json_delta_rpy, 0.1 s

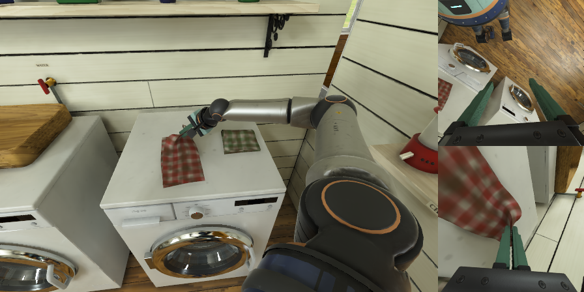R 574 -448 935, 74 6 -67, 66 6 75, 3. L 368 162 1182, 0 0 -100, 0 100 0, 80. Camera 93 -67 1362, 49 -60 -63, -78 -63 0

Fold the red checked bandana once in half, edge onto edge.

{"right": {"position": {"x": 2.7, "y": -0.2, "z": 3.0}, "grip": 0.18}}
